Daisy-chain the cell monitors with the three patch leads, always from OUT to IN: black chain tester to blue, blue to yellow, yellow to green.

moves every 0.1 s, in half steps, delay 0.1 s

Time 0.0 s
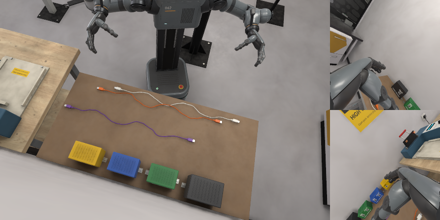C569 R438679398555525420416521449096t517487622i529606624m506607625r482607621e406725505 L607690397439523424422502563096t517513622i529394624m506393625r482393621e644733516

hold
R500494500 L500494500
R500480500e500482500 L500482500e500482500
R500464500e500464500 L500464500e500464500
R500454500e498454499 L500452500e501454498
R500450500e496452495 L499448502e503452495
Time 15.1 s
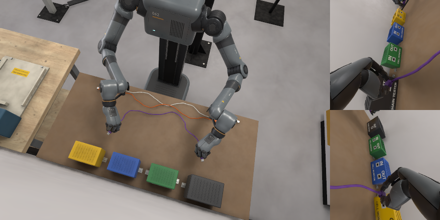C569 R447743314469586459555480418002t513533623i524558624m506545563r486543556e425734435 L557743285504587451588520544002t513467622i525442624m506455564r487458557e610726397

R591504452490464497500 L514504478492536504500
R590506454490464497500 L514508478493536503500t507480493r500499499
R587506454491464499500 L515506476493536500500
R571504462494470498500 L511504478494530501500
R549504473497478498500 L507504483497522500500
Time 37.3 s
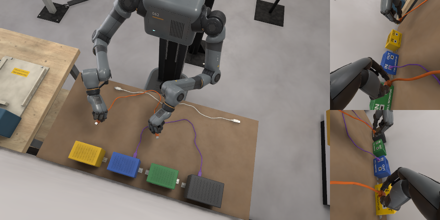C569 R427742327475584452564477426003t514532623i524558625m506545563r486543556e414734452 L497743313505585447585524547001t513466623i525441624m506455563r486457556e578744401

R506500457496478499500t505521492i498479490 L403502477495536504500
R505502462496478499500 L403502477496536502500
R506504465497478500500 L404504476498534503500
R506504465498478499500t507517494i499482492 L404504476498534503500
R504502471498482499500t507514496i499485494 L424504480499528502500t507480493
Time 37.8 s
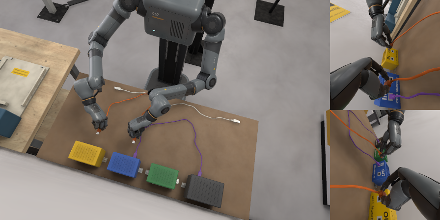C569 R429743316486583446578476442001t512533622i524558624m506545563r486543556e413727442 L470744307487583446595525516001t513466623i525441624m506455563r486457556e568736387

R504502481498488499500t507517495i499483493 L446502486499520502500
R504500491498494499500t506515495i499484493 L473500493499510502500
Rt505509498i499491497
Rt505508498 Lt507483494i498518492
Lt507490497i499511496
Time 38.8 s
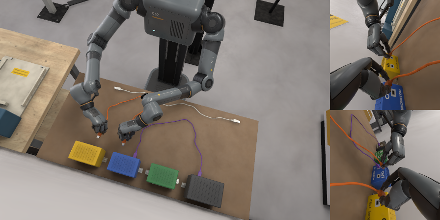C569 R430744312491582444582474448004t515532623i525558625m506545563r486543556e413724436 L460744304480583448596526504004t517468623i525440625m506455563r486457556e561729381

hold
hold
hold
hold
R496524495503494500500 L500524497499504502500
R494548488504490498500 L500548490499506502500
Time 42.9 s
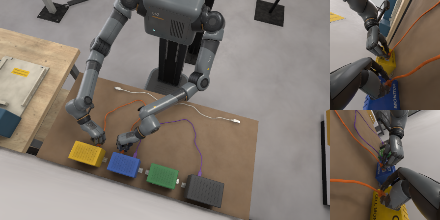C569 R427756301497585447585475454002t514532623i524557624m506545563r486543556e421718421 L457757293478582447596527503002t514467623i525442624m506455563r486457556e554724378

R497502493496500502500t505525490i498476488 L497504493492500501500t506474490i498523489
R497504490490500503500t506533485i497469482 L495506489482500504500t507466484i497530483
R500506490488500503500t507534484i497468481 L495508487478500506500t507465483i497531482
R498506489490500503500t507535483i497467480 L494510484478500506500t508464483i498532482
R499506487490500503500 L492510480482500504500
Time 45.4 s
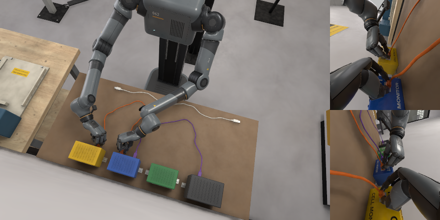C569 R427756299492572432587471459002t512532622i524556624m506545563r486543556e421724426 L456758292474569432595532497001t512467623i524444624m506455563r486457556e555729382

R498496503t500499500i500501500 L508494503500500500500t500501500i500499500
R497490508500500500500t500499500 L513488507t501502500
R498468520503504500500t500498499i500501499 L533466516501500498500i500499499
R499448532505510496500t500497500i500500499 L557446524505500496500t500503500i500500499
R499454539508518496500t501494500i501505500m500500502r500499502 L579448530512490497500t501506500i501495500m500501502r500501502
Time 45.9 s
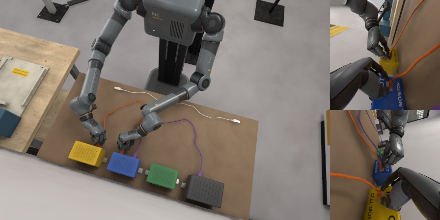C569 R426753300492573432586471458004t511531622i525559624m506545563r486543556e419725429 L459755293474569433595532497004t512468623i525441624m506455563r486457556e559731384

R500468537509524494500t503493501i501510501m500500506r500499505 L593462528517480497500t503509500i501491501m500500506r500501505
R499478536509528494500t504494501i501509501m500498507r500497506 L601476521519474494500t504507501i501492501m500500506r500501505
R500484534507530493500m500499508r500498506 L603482517519470491500m500500506r500501505
R502488536508530496500t502499500i500503500r500499505 L606488517517468490500t502501500i500497500m500500505r500501505e538520530
R502490538508530496500m500501504r500500504 L608492518515468489500m500501505r500501504
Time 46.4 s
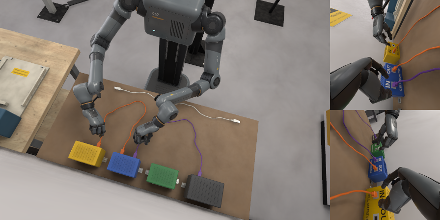C569 R426745311481578441573470438016t515523623i525568625m506543571r487540562e416729440 L484745300489579440595527518017t515477624i525432625m506456570r487459562e575737389

R504490542508530496500t501500500 L605496521513468489500i500499500r500501503
R505494545507530497500 L604498523508466489500
R506496546507530497500 L602502526504464488500
R509498549507532500500 L602504529499464487500
R513500551506532502500 L604506530497464488500
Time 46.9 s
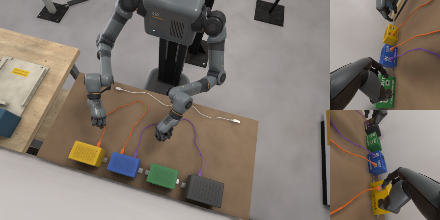C569 R426742323469583453551473418018t516523623i526570625m506544574r487540566e421737448 L513744306514584447587516547017t516477623i526430625m506457575r487460566e585741398

R516504553503532502500 L603506532494464491500
R519506556503530502500 L602508533491464491500
R521506560502530504500 L602510536490462493500
R523508561500532503500 L600510535491464496500
R525510562499532504500 L600510535490466497500
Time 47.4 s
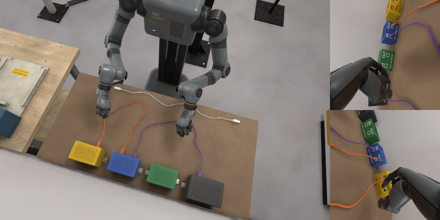C569 R429742339456584466525475406018t516523623i526570625m506544574r487540566e430746456 L541745315537579451568514572017t516477623i526430625m506457575r487460566e595746414

R523510564499530504500 L602510536490466500500
R522512565499530504500 L601510538492466501500
R521514567499532504500 L601512538492468504500
R521516567500532503500 L601514538494470505500
R520516568500530503500 L601512538495472507500
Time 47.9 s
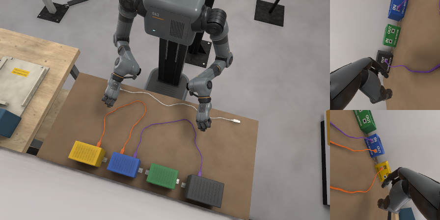C569 R434745357446582479497473404018t516523623i526570625m506544574r487540566e441751466 L569748325550576457542522588017t516477623i526430625m506457575r487460566e602747435

R514518569500530503500 L602512536499474509500
R511518570500530503500 L602512536500474510500
R510520569500532500500 L602514536500474510500
R509522566501532498500 L600514535499474509500
R509520563503530500500 L597514533501474508500
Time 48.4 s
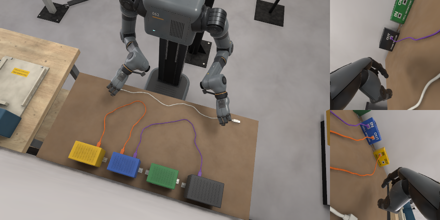C569 R437748376442581494469471409018t516523623i526570625m506544574r487540566e450754478 L597751335552579469518526595017t516477623i526430625m506457575r487460566e604744453

R508516550503524500500 L582510527501476506500
R507512535503518500500 L558508519500482503500
R503508517 L529504511
L508502503501496498500
L498500499
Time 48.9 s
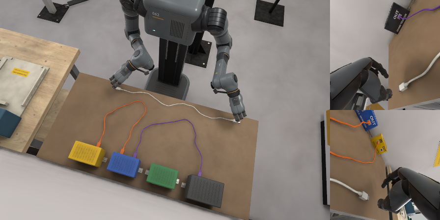C569 R439752388443582506451472417018t516523623i526570625m506544574r487540566e456754484 L615754342553582478499526597017t516477623i526430625m506457575r487460566e603743460

R500500500500500500500 L498500499500500500500
hold
hold
R509520494 L501518496500498500500e500500497
R515538489 L501540491500496500500
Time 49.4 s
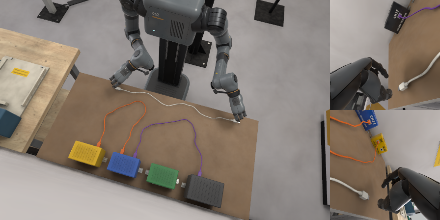C569 R439752388443582506451472417018t516523623i526570625m506544574r487540566e456754484 L615754342553582479499526597017t516477623i526430625m506457575r487460566e603743460

R514548490 L501550491500496500500
R508550496e493498513 L501548496501496498500
R502542501e492498511 L498538499
R499530502500500497500e496498509 L500528500
R500516500 L500514500
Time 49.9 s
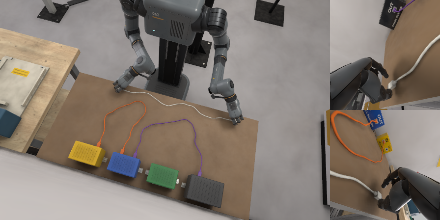C569 R442763387442582506451472417018t516523623i526570625m506544574r487540566e455753486 L615765340554582481496525597017t516477623i526430625m506457575r487460566e600745460

R500504500500500500500
Rt501500501
Rt502499501 Lt501500501
R500504500t502501501i500499501 L500502500t501499501i500502500
R500506500503500500500t502504500i500497500 L499504502t501496500i500504500
R501510498t501505500i499496500 L497508500t501495500
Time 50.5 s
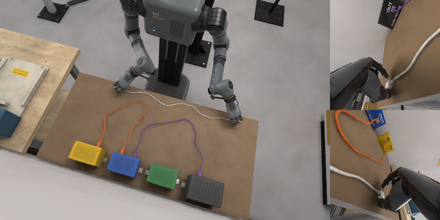C569 R442765387443582506451473417016t516524623i526570625m506544574r487540566e455753487 L615767341554582481496525597016t516476623i526431625m506457575r487460566e599745460

R500510497502500501500i499494500 Lt501495500i500504500
R500510497t502504500 L500508497i500504500
Rt503504500i500495500 L500506497t502497500i500504500
R498506499i499494500 Lt502496500i500504500
Rt503504501i499494500 Li500504500
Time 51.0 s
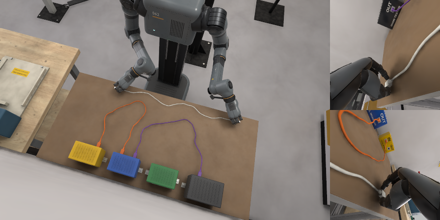C569 R442766387443582508451474417008t514530623i525563625m506544574r487540566e456753486 L615767341554582481496525597007t515470623i525437625m506457575r487460566e599745461

Rt503504501i500494500 Lt502496500i500504500
Rt503503499i499495498 Lt502498499i500503499
Rt504510496i499488495m500500498r500501498 Lt502490497i499510496m500500498r500499498
R495500497t505518493i499482491m500500497r500500497 L498498496t503483494i498516493m500500497r500500497
R494472488501492498500t505523492i498479490 L487466488500504500500t504479492i498520491m500500497
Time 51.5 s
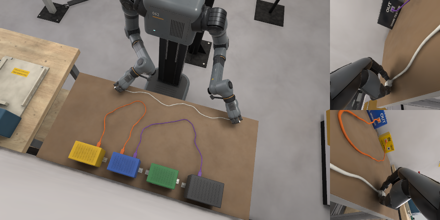C569 R442766387443582508451474417004t514531623i524558625m506544574r487540566e455753486 L615767341554582481496525597003t515468623i525440625m506457574r487460566e599745461

R490438476501484498500t505519494i499483492m500500497r500500497 L473430476501512498500t504482494i499517493m500500497r500500497
R484430464500476500500t504512497i499489496m500500497r500500497 L455422463504522498500t505485495i499515494m500500497r500500497
R479440453500470500500t505514496i499488495m500500497r500500497 L442436454507530500500t504492498i499509497m500500497r500500497
R475452443501466498500t506517495i499485494m500500497r500500497 L432450447507534500500i499508497m500500497r500500497
R471460437501464498500t506519494i499483493m500500497e456494461 L428460443507534500500t504491498i499510497m500500497
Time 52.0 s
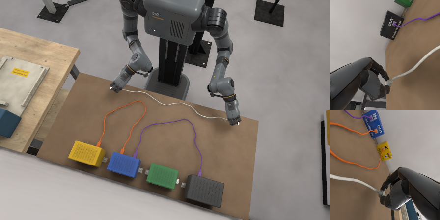C569 R439753379443582499466475410003t513532623i524558624m506544569r487540561e452754480 L606753333551582475511522597002t514467622i525441624m506456569r487460561e605744450

R468468435502464497500t506521493i499481491m500500497r500501497e454492462 L430470447507534500500t503488497i499512496m500500497r500499497
R467474437501466496500t505522492i498479490m500500497e456490461 L431476453507536500500t504485496i499514495m500500497
R467480437502466494500m500500497 L433480459506536502500t504483494i499516493
R467482439502466494500t506521492m500501498r500501499 L440484464502536504500t504481494i499519492m500499498r500499499
R466486444500466493500 L442488468502536504500t504479492i498521490
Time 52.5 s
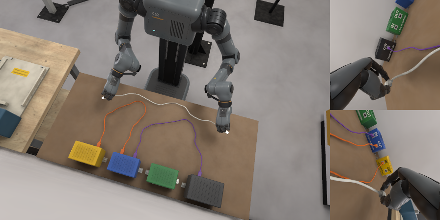C569 R431745361448584483496478403001t512533622i524557624m506544564r487541557e440752469 L587745319542584466542516589002t515467623i525441624m506456565r487459557e611741432

R466490448500466493500 L443490474502536504500m500499499r500498499
R469492451499464494500 L443490476501536506500i498520491
R472496453497464493500 L445492478501536506500t506480493
R475498455496466495500 L445496478499536504500
R475498455497466498500 L443498476497536505500
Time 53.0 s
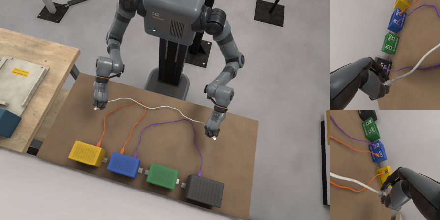C569 R423742346460586468527477406002t512533622i524557624m506545563r487542557e428746462 L570743311525586456569516571001t513466622i525441624m506455563r486457556e614737422

R478500455497466498500 L441498472497536505500
R480502456496466499500t508520493r500501500 L436498469498534506500
R481504457494464501500 L431500463497534505500
R483504458496466502500 L427502458497536505500t507480493
R481504457496466502500 L422502454497536505500
